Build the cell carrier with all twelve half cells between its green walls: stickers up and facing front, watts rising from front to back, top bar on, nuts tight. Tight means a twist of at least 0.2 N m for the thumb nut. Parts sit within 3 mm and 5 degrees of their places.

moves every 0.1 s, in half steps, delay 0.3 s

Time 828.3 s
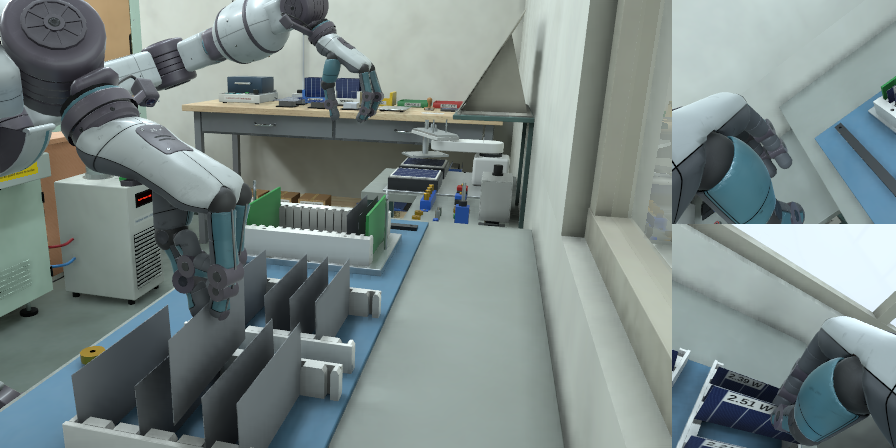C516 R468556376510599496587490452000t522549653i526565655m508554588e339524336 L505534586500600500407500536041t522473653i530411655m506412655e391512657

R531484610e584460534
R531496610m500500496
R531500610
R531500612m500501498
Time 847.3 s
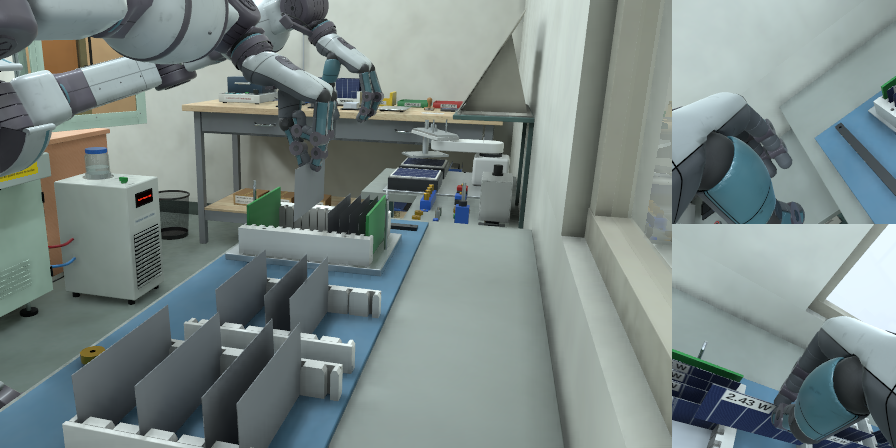C516 R489542486509599495587490452000t521550653i525566655m509555579e412491397 L506534586500600500407500536041t522473653i530411655m506412655e391512657

R516520556494500500500e523504564
R509510525e511504530
hold
hold
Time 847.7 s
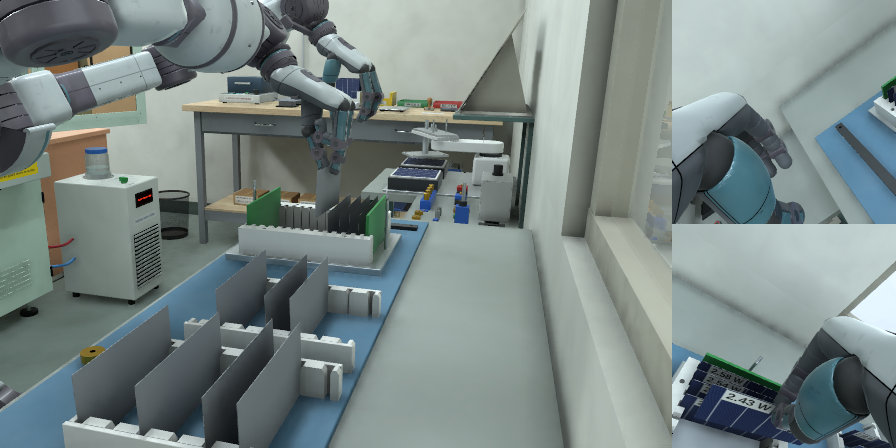C516 R496547506507599489588489453000t521550653i525566655m509555579e422491419 L506534586500600500407500536041t522473653i530411655m506412655e391512657

R499500498
hold
hold
hold
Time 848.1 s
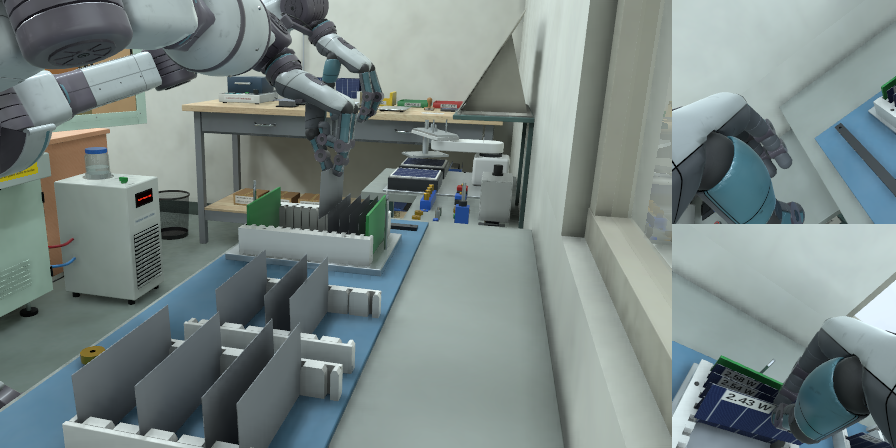C516 R497548509507599487588488453000t521550653i525566655m509555579e423492423 L505533586500600500407500536041t522473653i530411655m506412655e391512657

R500500500
hold
hold
hold
R501506502499500498500
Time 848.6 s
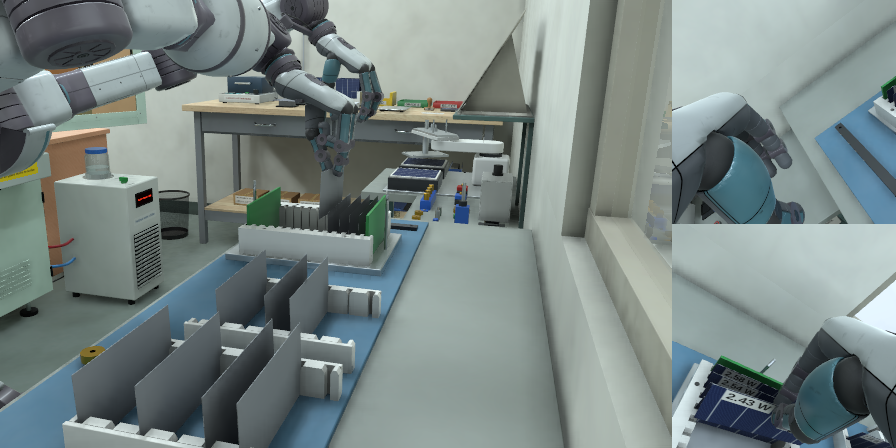C516 R497548509507599487588488453000t521550653i525566655m509555579e423492423 L506534586500600500407500536041t522473653i530411655m506412655e391512657

R501512502496500495500
R501516502
R501516502
R499514503
R499514504
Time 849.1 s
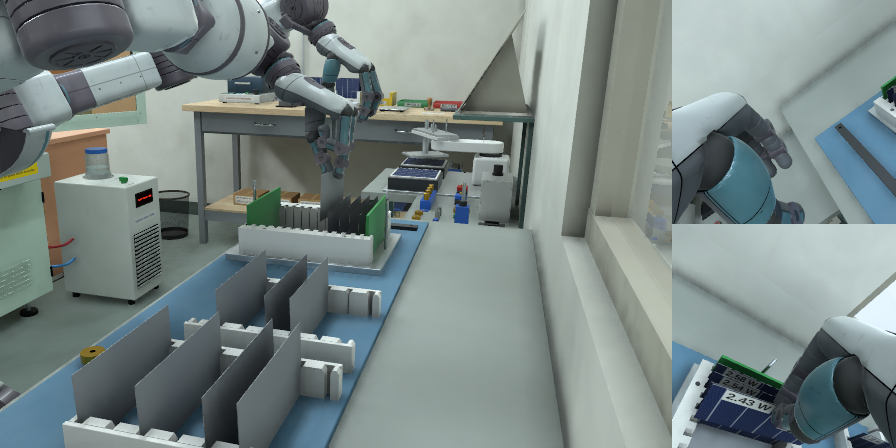C516 R497550509509599486587485453000t521550653i525566655m509555579e423492423 L505534586500600500407500536041t522473653i530411655m506412655e391512657

R499514503502500499500
R498520501
R495526493507500495500
R492530490510500492500
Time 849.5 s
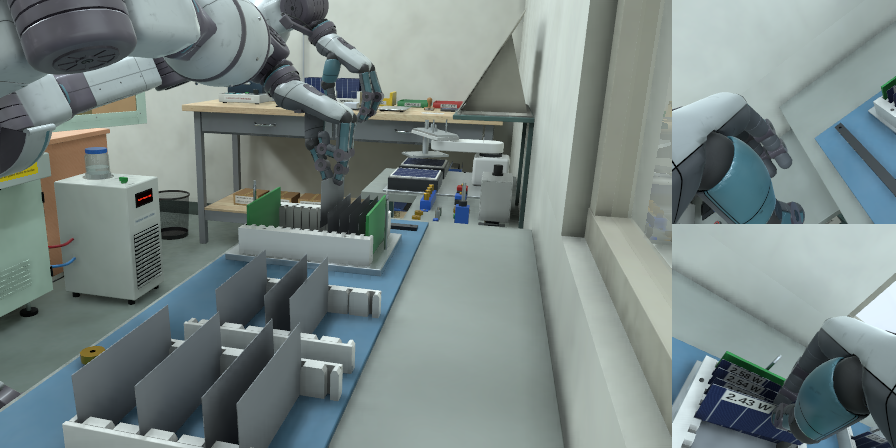C516 R497553510509599486587485453000t521550653i525566655m509555579e424493424 L505534586500600500407500536041t522473653i530411655m506412655e391512657

R495522491
R497510497503500497500
hold
hold
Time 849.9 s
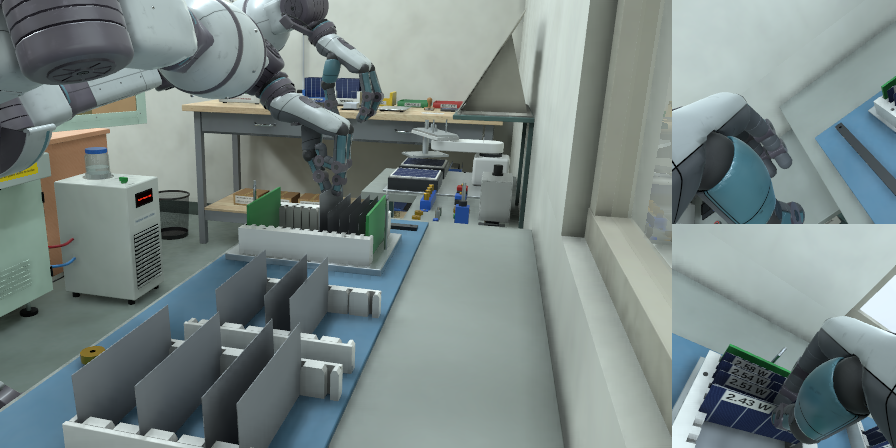C516 R497557509512599490587484453000t521550653i525566655m509555579e424496421 L506534586500600500407500536041t522473653i530411655m506412655e391512657

hold
R501512497502500499500t501504499i501496499
R501522496504500499500t500499500i500499500
R500524494504500501500i500501500
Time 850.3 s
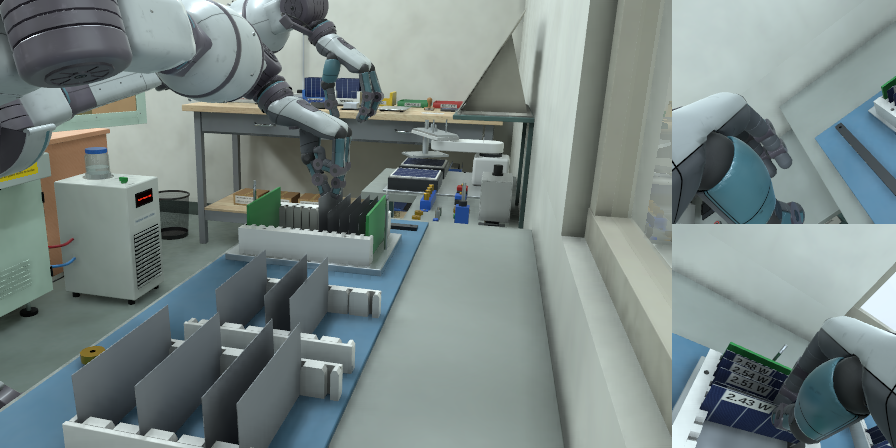C516 R496559509514599491587484453000t521550653i525566655m509555579e424497420 L505534586500600500407500536041t522473653i530411655m506412655e391512657

R501514496
R500506500502500499500t500500499i500501500
Rt500499500i500501500
Rt500495500i499506500m500500501
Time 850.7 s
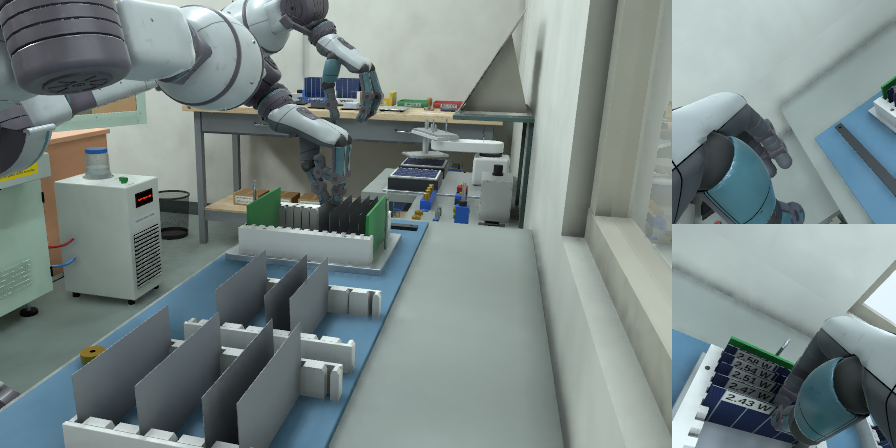C516 R496562508514599493587485452000t521549653i525567655m509555579e424499418 L506534586500600500407500536041t522473653i530411655m506412655e391512657

Rt501494500i499507499m500499507
Ri499508500m500499510
Rt500498501i499508501
Ri499508502m500500503
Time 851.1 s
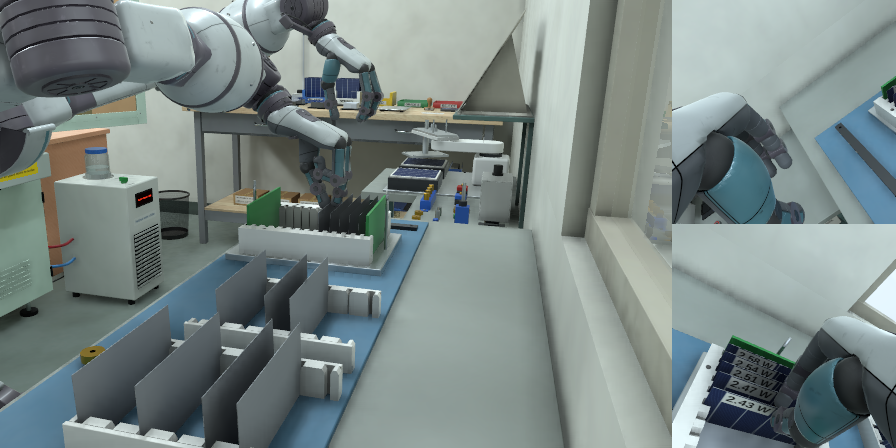C516 R496563508514599494586484452000t521546653i525569654m509555580e425499418 L505534586500600500407500536041t522473653i530411655m506412655e391512657

R501492497t500502501i499504502m500501505
R499476498t500503499i499504501
R498466482t501507498i500499500m500500501
R493468456t501510497i501492498m500499496
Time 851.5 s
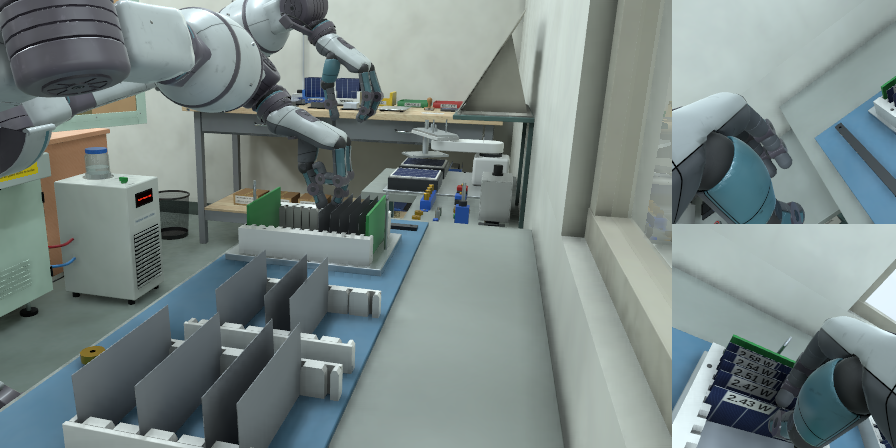C516 R496563508514599494587485452000t521543654i525571653m509554589e425499418 L505533586500600500407500536041t522473653i530411655m506412655e391512657

R490478425
R491488401501500502500t499495501i499504501m500500502
R490496389t499495501i499505501
R491500384t499495501i499503501e448504402
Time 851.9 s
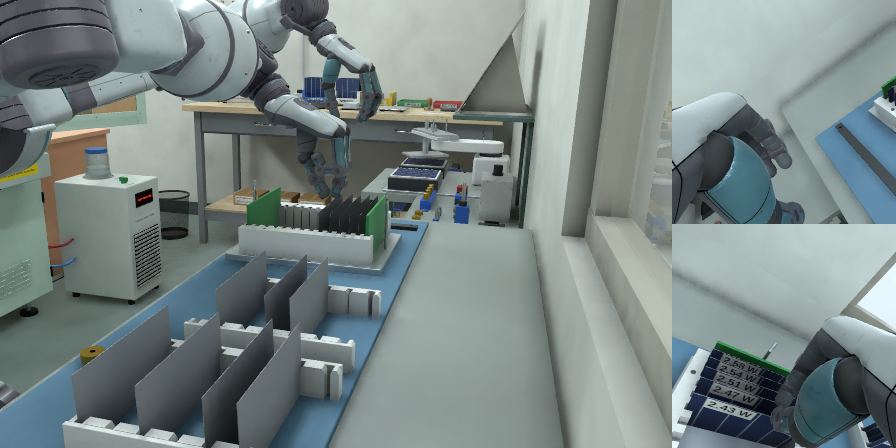C516 R495557503514599493586484452000t522551652i525568653m509554590e422497414 L506534586500600500407500536041t522473653i530411655m506412655e391512657

R489500385501500502500i500500501e443502406
R489500385
R490500387t500499501
R490500387
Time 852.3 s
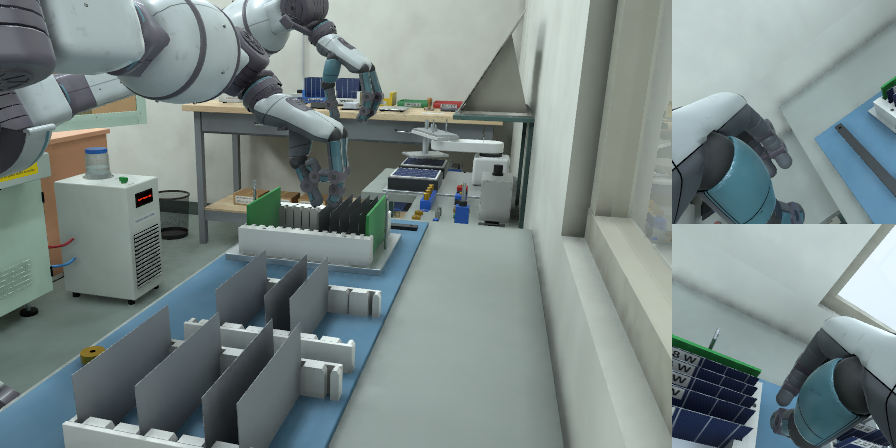C516 R493556481514599494587485452000t521546653i524573655m509554592e414498396 L506534585500600500407500536041t522473653i530411655m506412655e391512657

R489500385501500502500
R489498385e430518423
R491498384e428516428
R490498387e427520432
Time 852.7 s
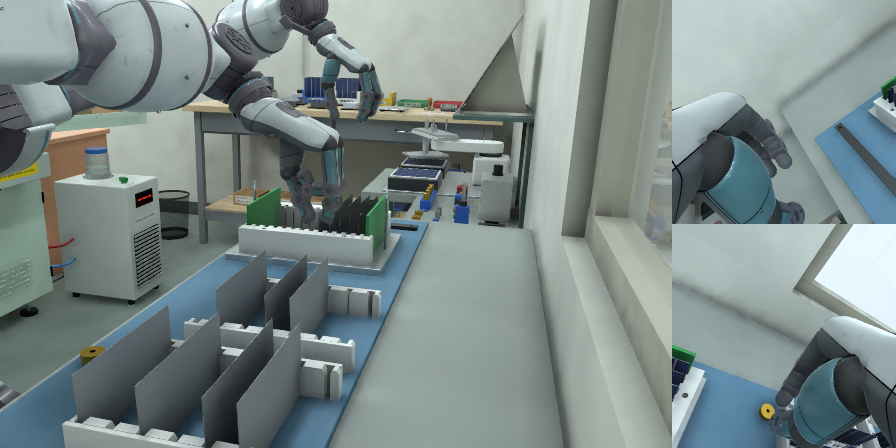C516 R491556458513599494587486452000t521544653i524572655m509554592e402500378 L506534586500600500407500536041t522473653i530411655m506412655e391512657

R490502387501500502500e427522437
R490500387
R492498386
R489500385
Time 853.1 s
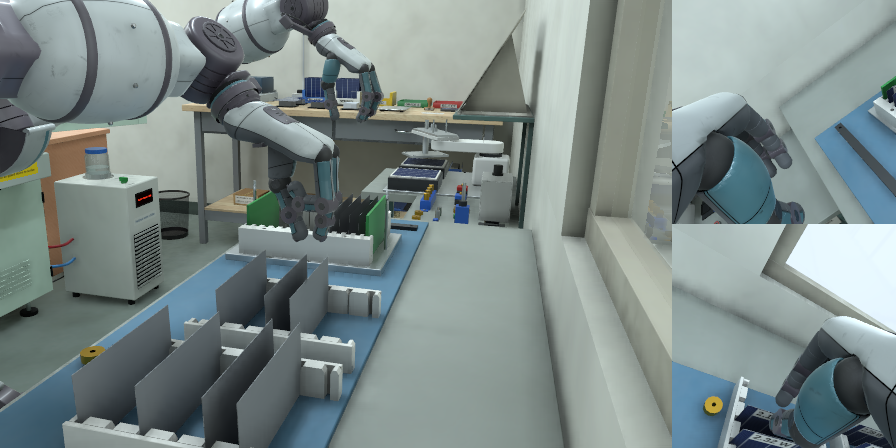C516 R489556438512599495587487452000t521545654i524572655m509554592e387504362 L505534586500600500407500536041t522473653i530411655m506412655e391512657

R489500385501500502500e429526455
R489500385e432518463
R492498386
R490500387
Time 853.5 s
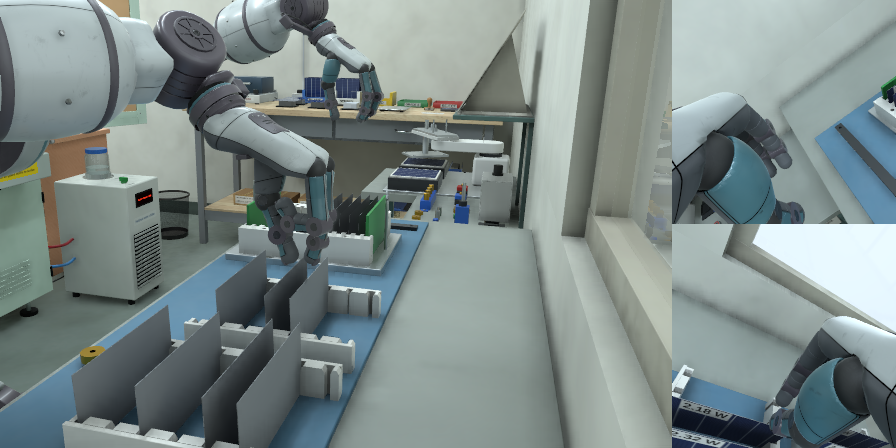C516 R486556412511599495587488453000t521545654i524572655m509554592e373510351 L505534586500600500407500536041t522473653i530411655m506412655e391512657

R490504387
R490510389501502502500
R492526405e453522481
R495544432500500500500e466518487
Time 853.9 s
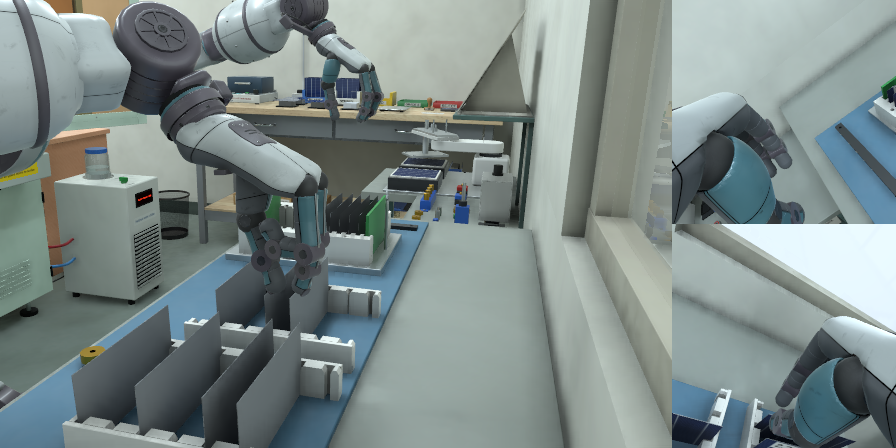C516 R484556392511599496587489453000t521545654i524572655m509554592e359514344 L505534586500600500407500536041t522473653i530411655m506412655e391512657

R497552463
R499544485
R499526498
R498512501
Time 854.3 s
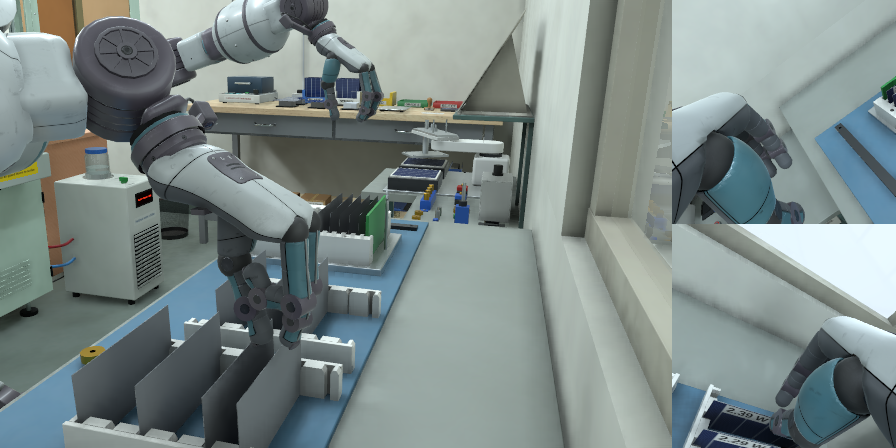C516 R482562372510599496587490452000t521545654i524572655m509554592e349519339 L505533586500600500407500536041t522473653i530411655m506412655e391512657

hold
hold
hold
Rt500503500i500498500
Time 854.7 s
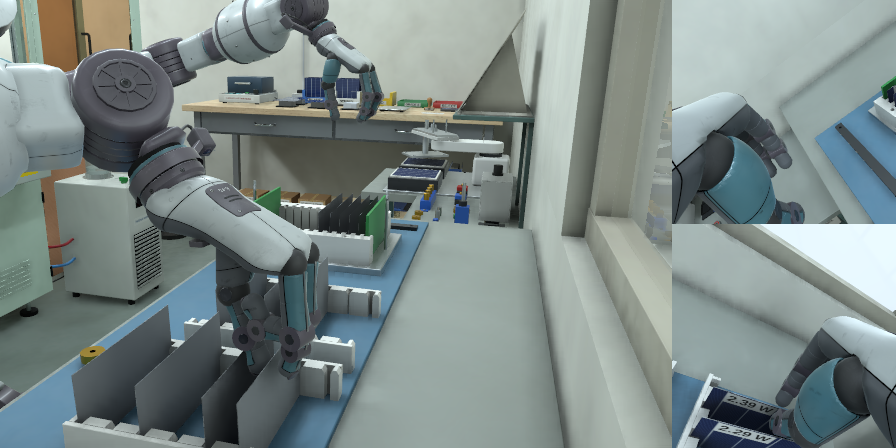C516 R482567371510599496587489452000t521545654i524572655m509554592e348522339 L506534586500600500407500536041t522473653i530411655m506412655e391512657

R501498502t501506500i501494500
hold
R500494500t500502499i500497499
R499482498t500505498i500495498m500500499
R500462500t500509497i501492497m500500496
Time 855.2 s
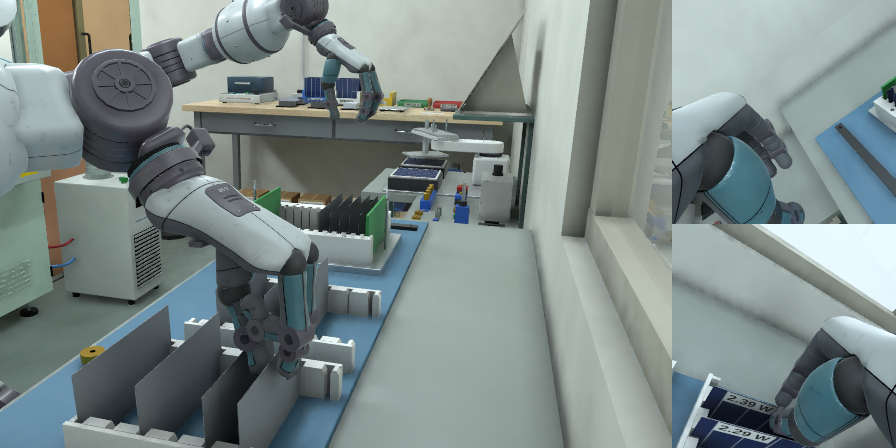C516 R482567371510599496587489452000t521547654i524570656m509554592e348522339 L506534586500600500407500536041t522473653i530411655m506412655e391512657

R501434502t501510497i502490497
R501410510m500500496e515482507
R501402532m500500496e527480512
R502412561m500500496e538472516
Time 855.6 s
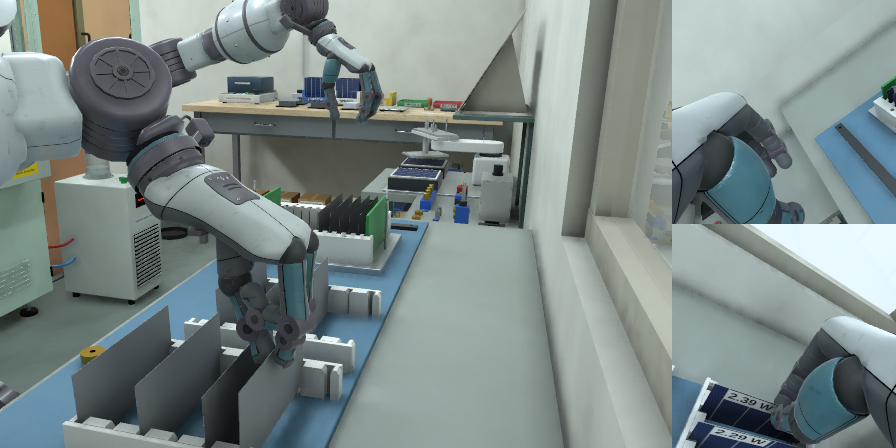C516 R482564371510599496587489452000t521550653i525567655m509554591e348521339 L506534586500600500407500536041t522473653i530411655m506412655e391512657

R504438588m500500496e549464523
R506464606
R505488617m500500496
R505496617
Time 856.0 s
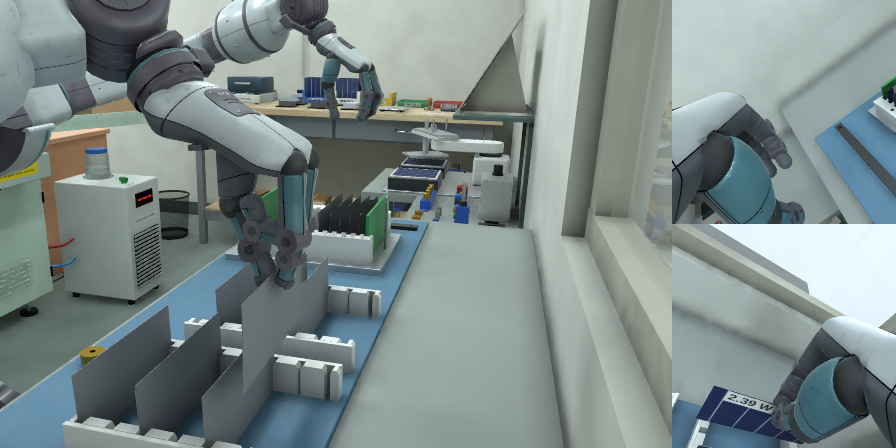C516 R482546377510599496587489452000t521550653i525566655m509554585e352517341 L505533586500600500407500536041t522473653i530411655m506412655e391512657

R505500617e564468537
R505500617m500501498e565466541
R504500619e567466544
R504502619501500502500e571470549
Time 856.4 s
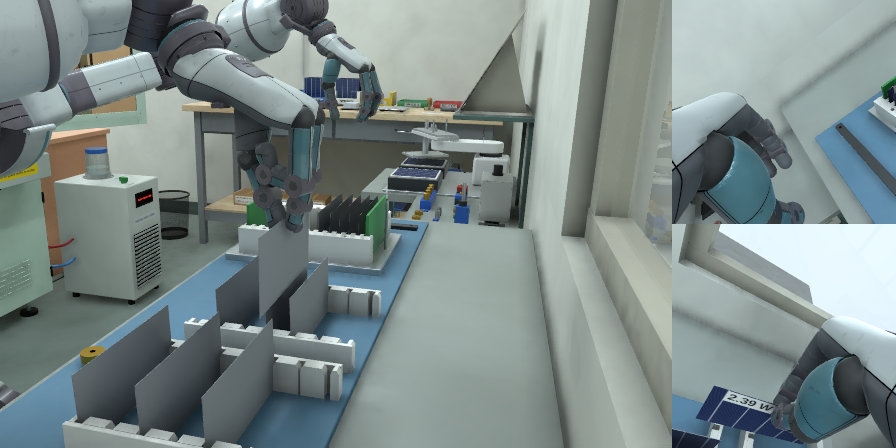C516 R483541400510599496587489452000t521550653i525566655m509554581e363511346 L506534586500600500407500536041t522473653i530411655m506412655e391512657

R505502617e573472555
R505500617e572472559
R503500618e571472564
R504500619e571472568
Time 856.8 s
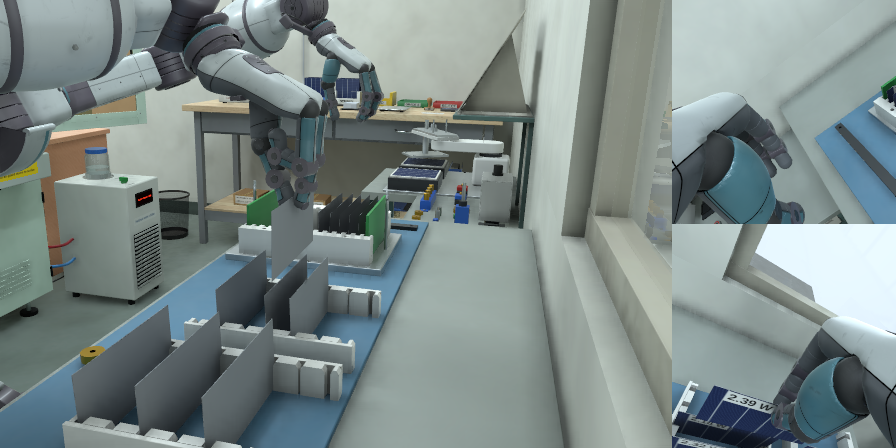C516 R484541423510599496587489452000t521550653i525566655m509555579e377505355 L505534586500600500407500536041t522473653i530411655m506412655e391512657

R504500619e571474575
R505502617e568476578
R505500617
R505500617
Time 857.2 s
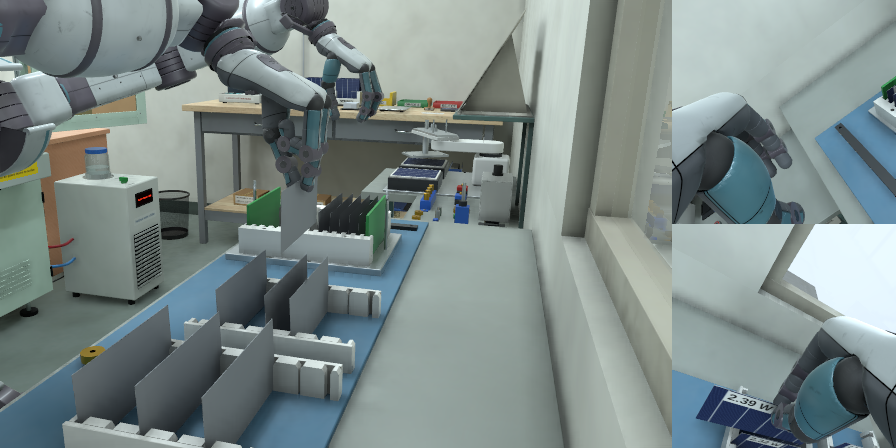C516 R485541447509599496587490452000t521550653i525566655m509555579e391499367 L506533586500600500407500536041t522473653i530411655m506412655e391512657

R505502617
R508506618
R514512616496500501500e558484603
R517520615494500500500e556488610
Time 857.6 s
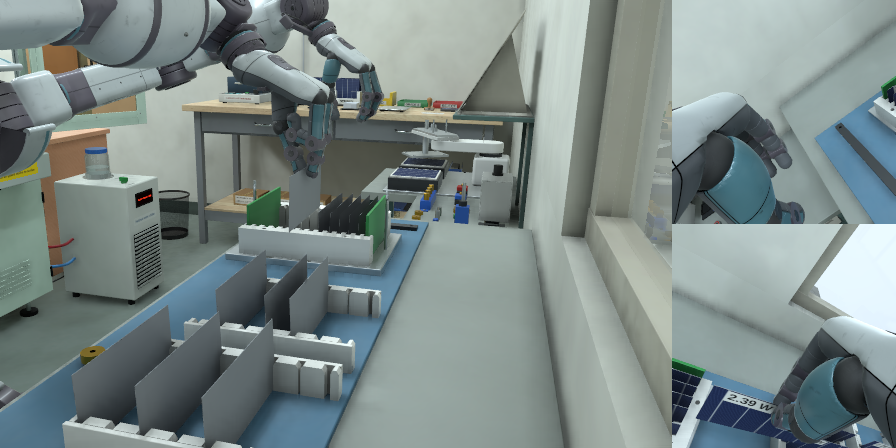C516 R487541470509599496587490452000t521550653i525566655m509555579e404495383 L506534586500600500407500536041t522473653i530411655m506412655e391512657

R522526609492500501500e545476616
R523532600490498501500e539484611
R521524577492498501500e530492591
R514518552494500502500e522504562
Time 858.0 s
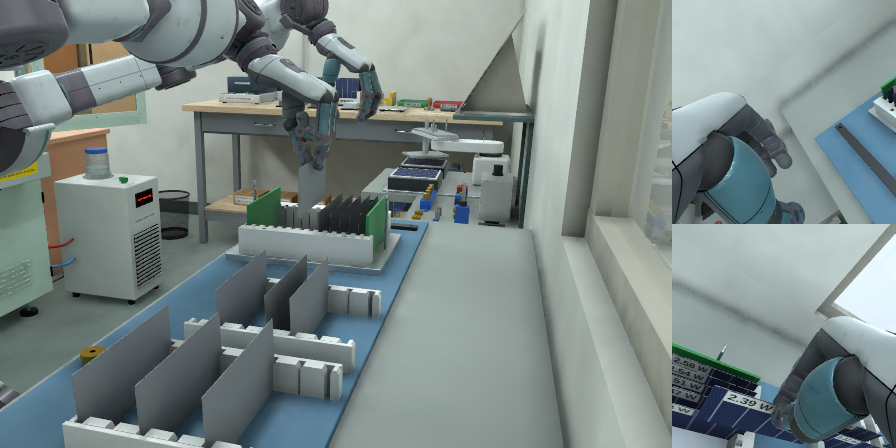C516 R489543493509599493587489452000t521550653i525566655m509555579e416492404 L505533586500600500407500536041t522473653i530411655m506412655e391512657

R508508523e511504530
Rt502509497i501492497m500501500e503502509
R499500498
hold
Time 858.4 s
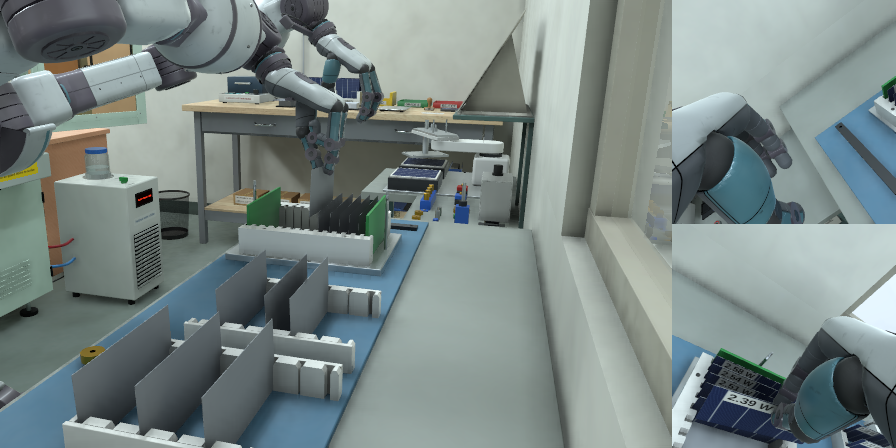C516 R493548510507599487587488453000t521550653i525566655m509555579e422490422 L506534586500600500407500535041t522473653i530411655m506412655e391512657

hold
R500506500499500496500
R499514498498502494500
R500518500
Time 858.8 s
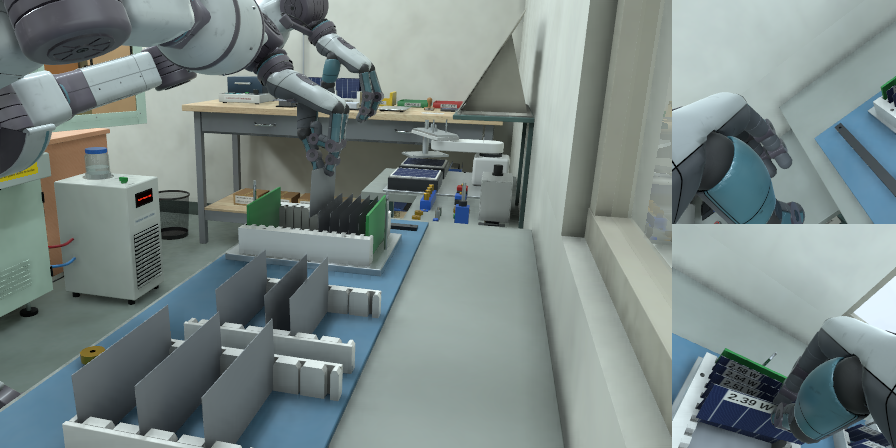C516 R493549510507599487587488453000t522551653i525566655m509556579e423490424 L505533586500600500407500536041t522473653i530411655m506412655e391512657

R501516502
R501514504
R499514504
R499516503502500499500
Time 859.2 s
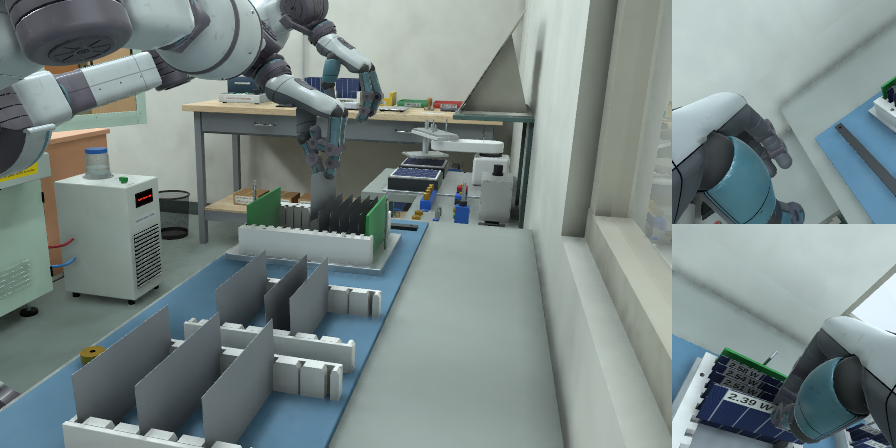C516 R493551510509599486587485452000t522551653i525566655m509556579e423491424 L505534586500600500407500536041t522473653i530411655m506412655e391512657

R497518499503500497500
R495526493507500495500
R492530490508500493500
R495522491507500495500
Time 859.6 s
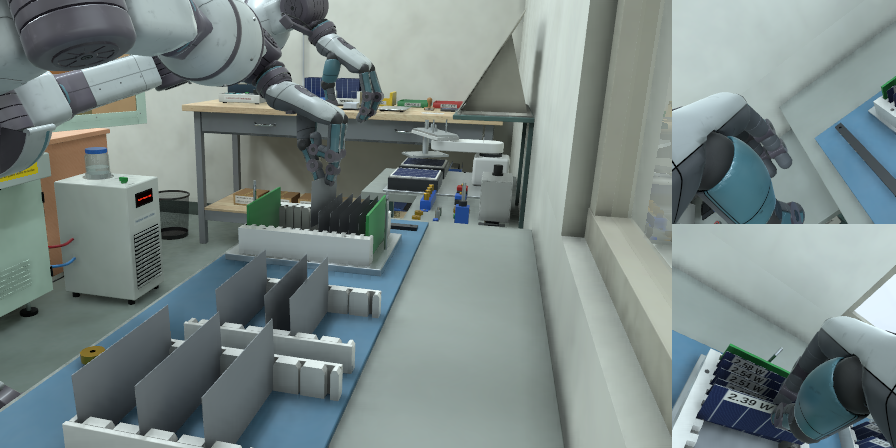C516 R493554511509599487587485452000t522551653i525566655m509556579e424492424 L505534586500600500407500536041t522473653i530411655m506412655e391512657

hold
hold
hold
R499512498504500499500t501504499i500496499
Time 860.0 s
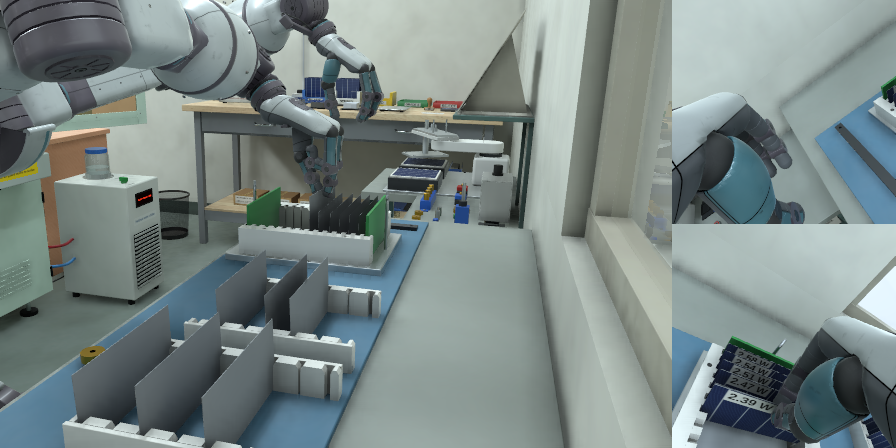C516 R493558510513599491586484452000t522551653i525566655m509556579e424495420 L506534586500600500407500536041t522473653i530411655m506412655e391512657

R498522494506500498500t501500500i500499500
R500524494t500499500i500501500
R501512497
R501506502t500499500i500501500
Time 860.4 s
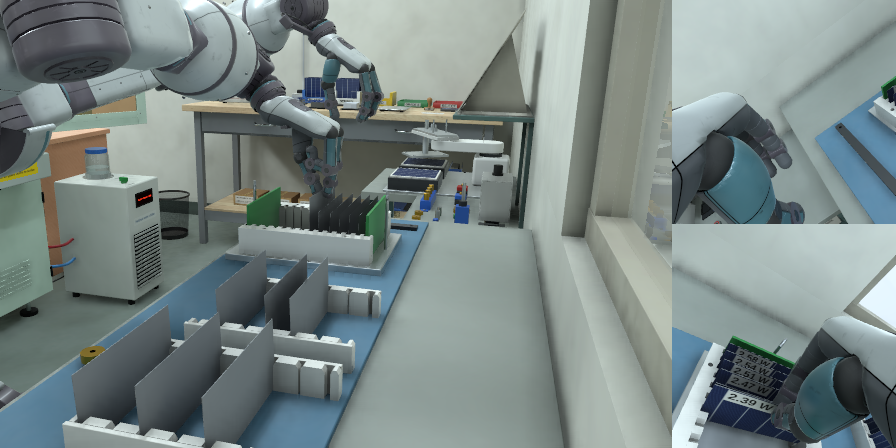C516 R493559510513599492586485451000t522551653i525567655m509556579e424496420 L505534586500600500407500536041t522473653i530411655m506412655e391512657

Ri500502500
Rt500495500i499506500m500500501
Rt500495500i499507500m500499506
Ri499507500m500497506
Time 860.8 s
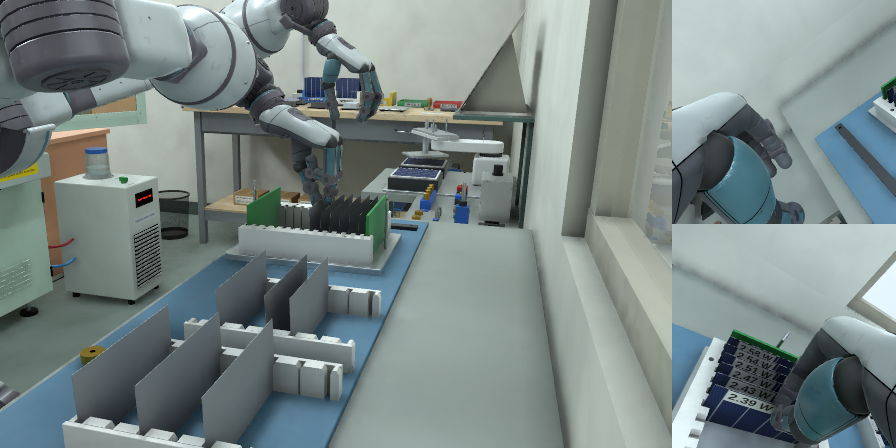C516 R493562509514599494586485451000t521549653i525568655m509556579e424498418 L506534586500600500407500536041t522473653i530411655m506412655e391512657

Ri499508501m500497507
Ri498508501m500498505
R501490497t500501500i499505502m500501507
R499474496t501504499i500502501m500502504
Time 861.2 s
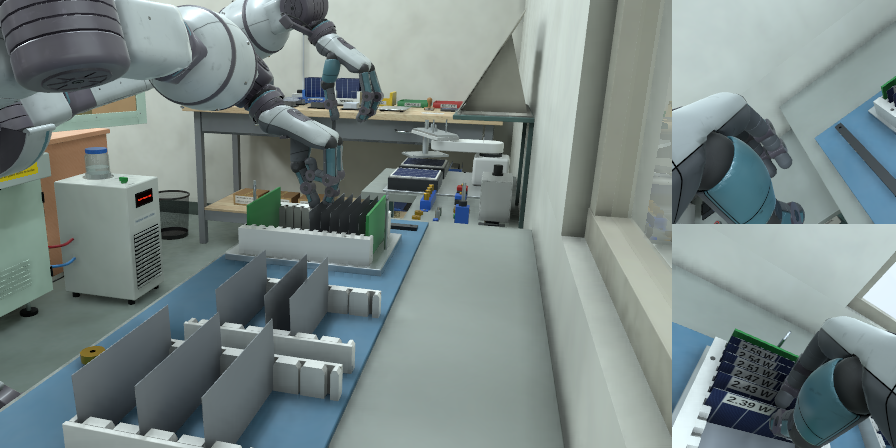C516 R492563510514599494586485451000t521544653i525570654m509554584e424498418 L505534586500600500407500536041t522473653i530411655m506412655e391512657

R493464479t501508498i500498500m500502499
R481466452t501510497i501494498m500500496
R469480420m500500496
R463490396501500502500t499494502i499504502m500500504e452490400
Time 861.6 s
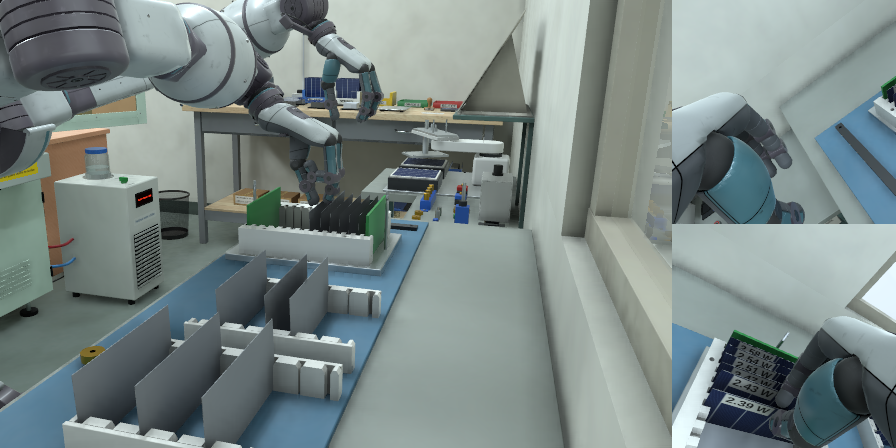C516 R492561509514599494586485451000t521545653i524572654m509554591e424497418 L505534586500600500407500536041t522473653i530411655m506412655e391512657

R460498387t499494502i499504502
R459498385501500502500t500499501i500499500m500500502
R460502387t500497501i500499500m500500501
R461500384
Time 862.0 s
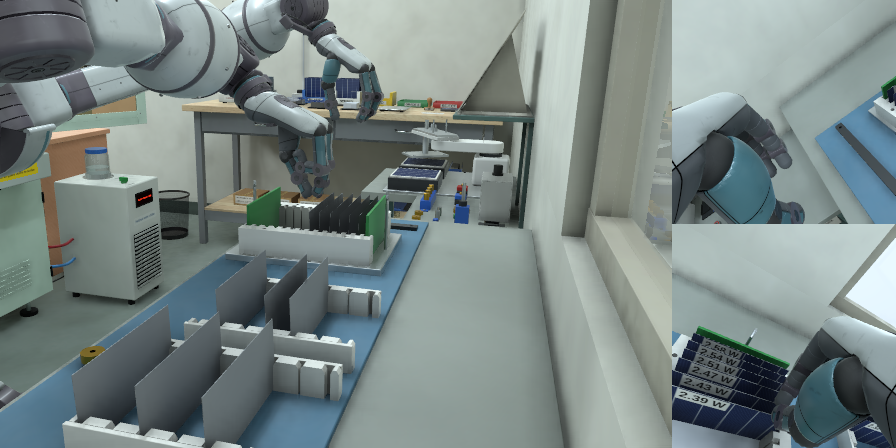C516 R488556499514599494586485451000t522551651i525569653m509554588e417495404 L506534586500600500407500536041t522473653i530411655m506412655e391512657

R461500384501500502500e422514400
R459498385t500499500i500501500e415514403
R460498387499500503500e412516408
R459498385499500504500e407522412
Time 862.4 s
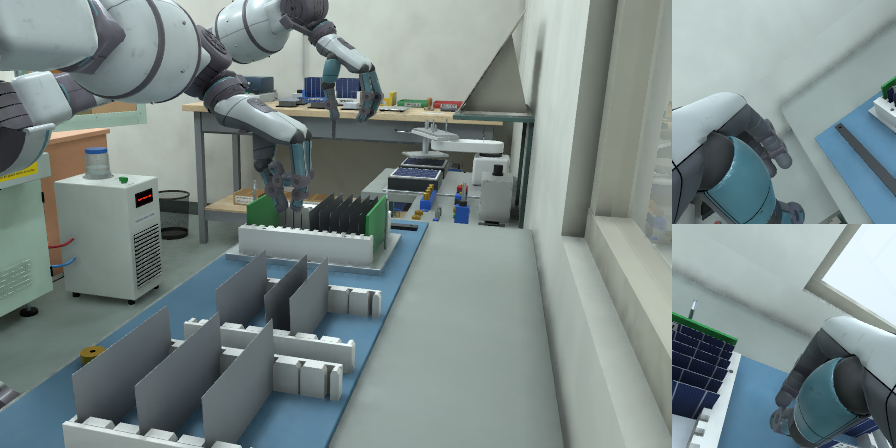C516 R479556473514599495586485451000t521545653i524571655m509554592e404497383 L506534586500600500407500536041t522473653i530411655m506412655e391512657

R460500387e403532413
R460500387e403560413
R462500386
R461500384
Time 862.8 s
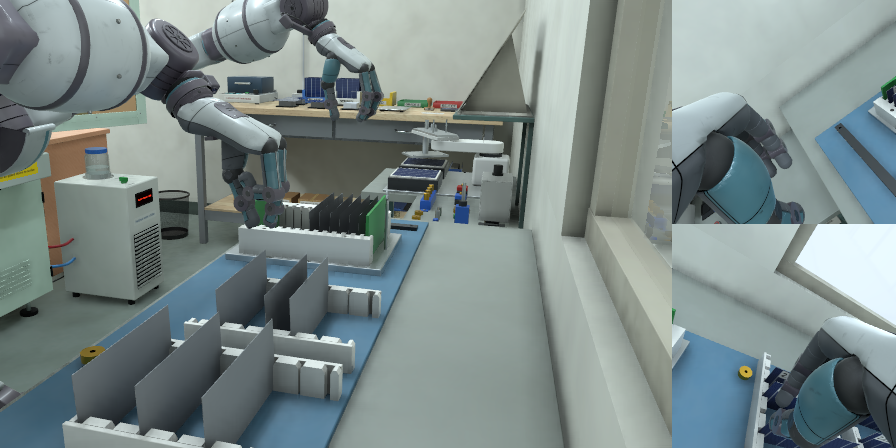C516 R470556450513599495587487452000t521545653i524572655m509554593e387500363 L505533586500600500407500536041t522473653i530411655m506412655e391512657

R461498384
R459498385501500502500
R460500387
R460500387
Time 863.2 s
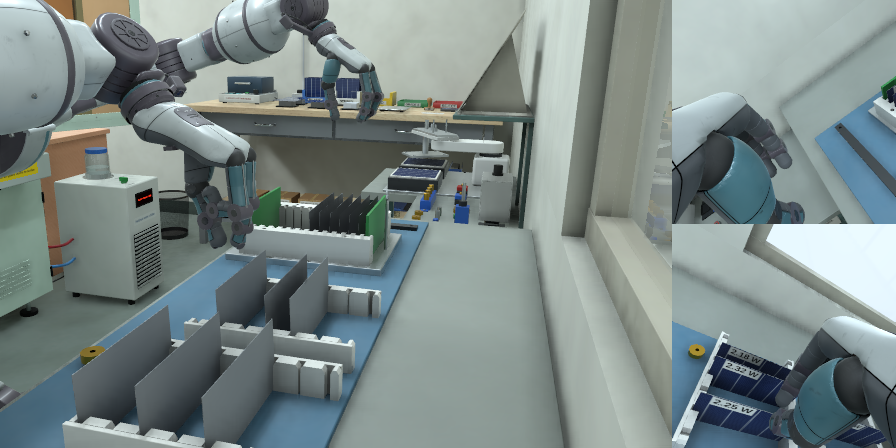C516 R463556430512599496587488452000t521544653i524572655m509554593e366511348 L506534586500600500407500536041t522473653i530411655m506412655e391512657

R460502387499500503500
R462506386
R465520400
R473544425
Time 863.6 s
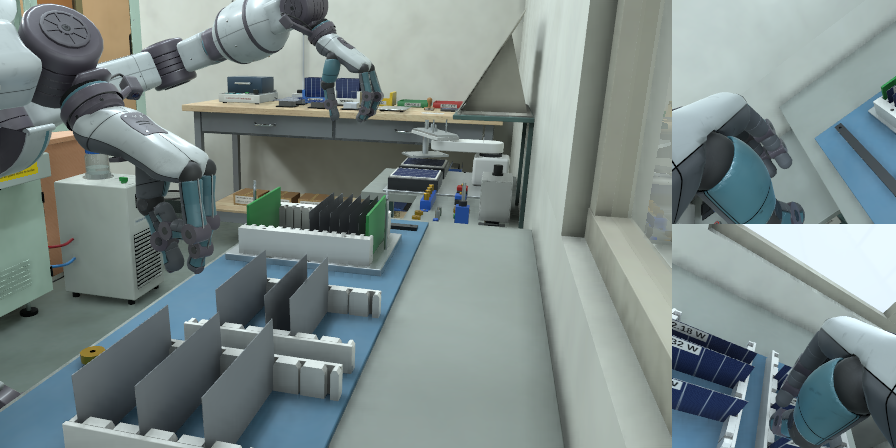C516 R454556404511599496587489452000t521545653i524572655m509554593e344521338 L505534586500600500407500536041t522473653i530411655m506412655e391512657

R484552455
R495546480
R501530497
R501514502
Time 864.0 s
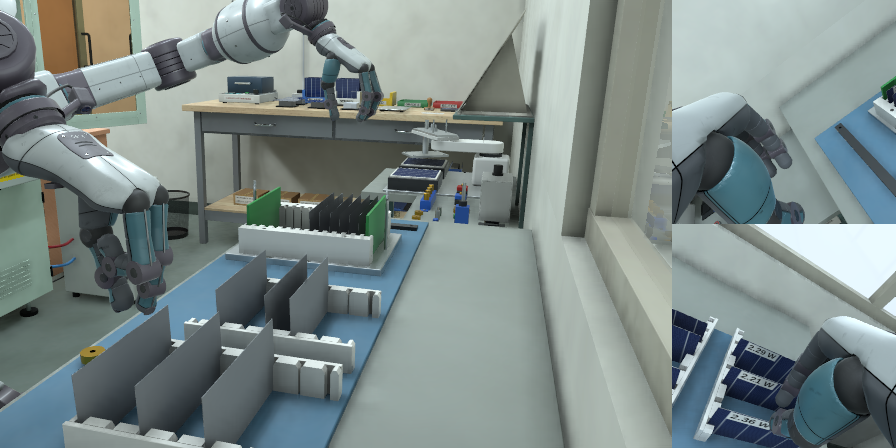C516 R447560384510599496587489452000t521544653i524572655m509554593e325530334 L505533586500600500407500536041t522473653i530411655m506412655e391512657

hold
hold
hold
R500500500t500502500i500499500
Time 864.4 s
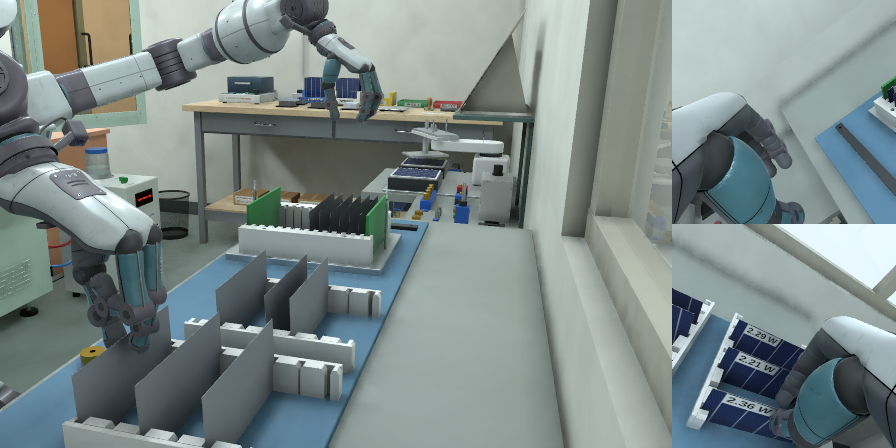C516 R446567382510599496587489452000t521544653i524572655m509554593e322532334 L506534586500600500407500536041t522473653i530411655m506412655e391512657

R499502498t500505500i500496500
Rt500505500
R497498499t500505500i501495500
R500482500t500501500i500499500
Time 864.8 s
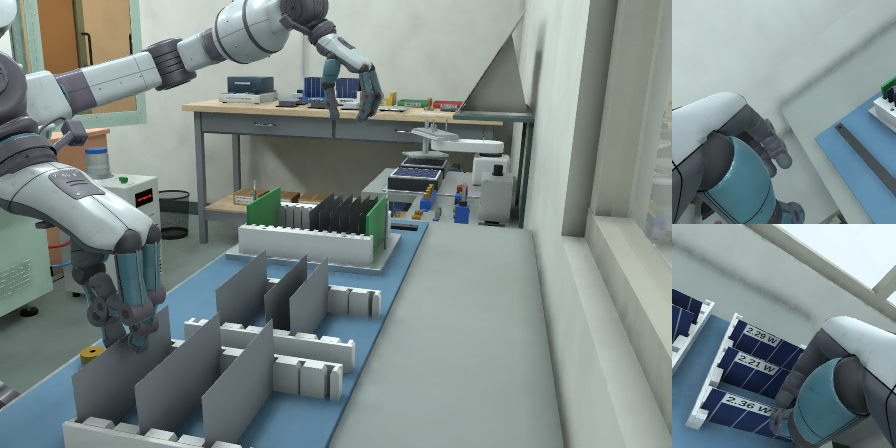C516 R446567382510599496587489452000t521545653i524571655m509554593e322532334 L506534586500600500407500536041t522473653i530411655m506412655e391512657

R500464500t501504498i501495498m500500499
R501436502t501508497i501492497m500499496
R502414506t501509497i502492497
R510404528m500500496
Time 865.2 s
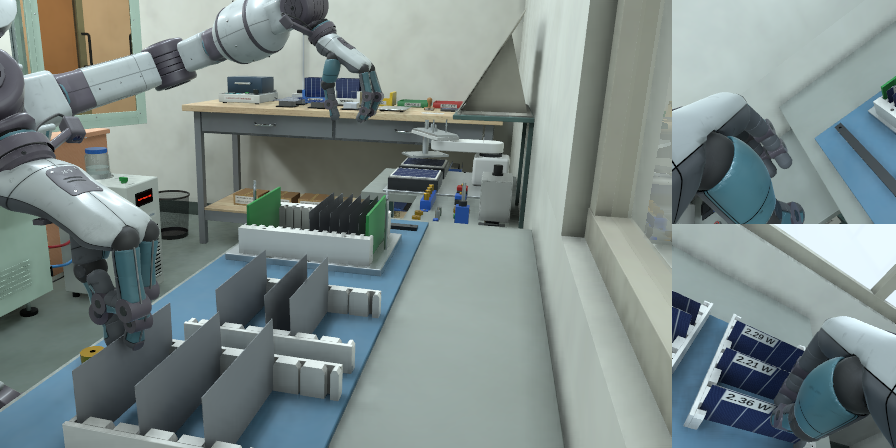C516 R446565382510599496587489452000t521549654i525568655m509554593e321532334 L505534586500600500407500536041t522473653i530411655m506412655e391512657

R519412553m500500496
R529436581m500500496
R535460598m500500496
R538484607
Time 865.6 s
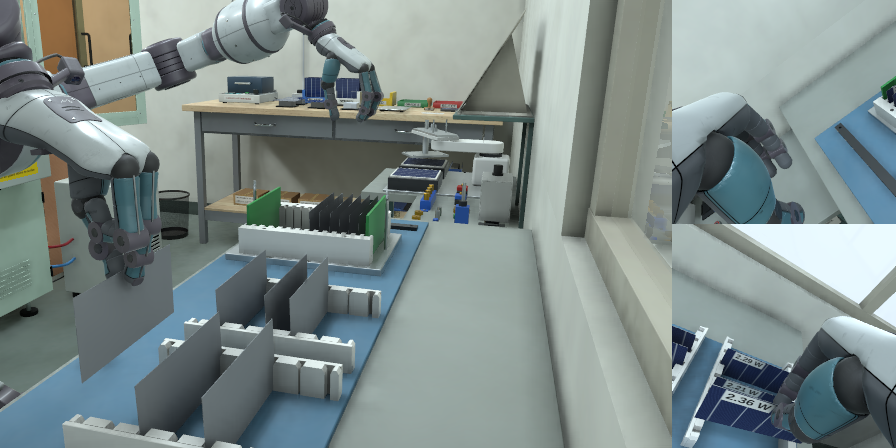C516 R447548385511599496587489452000t522551653i526567654m509554588e326529334 L505533585500600500407500536041t522473653i530411655m506412655e391512657

R539494609m500500496
R537500610e605460539
R535502611e599460541
R537500610m500501498e600462547
